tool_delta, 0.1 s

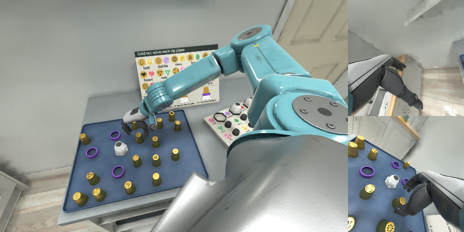R -147 496 385, 0 100 0, -97 0 24, 56, tips 15 11 125, 21 82 126, 4 83 126. L -506 -21 29, 0 100 0, 79 0 -62, 96, tips 15 12 123, 21 -106 124, 4 -106 125. Base. Head -52 46. Camera 1405, 0 72 69, 100 0 0

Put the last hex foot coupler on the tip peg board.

R526535502500500487501t500499500i500500500m500500500 L500500500
